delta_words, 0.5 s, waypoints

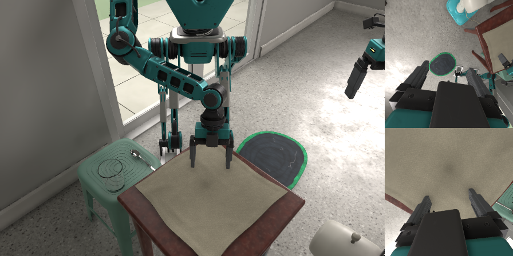R 56 624 523, -2 95 -31, -100 0 5, 94. L 432 372 535, 0 100 0, -100 0 -5, 94. Camera 1146, 0 68 73, 100 0 0

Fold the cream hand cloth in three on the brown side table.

R up 30 tipaway 1 L up 1 tipaway 0
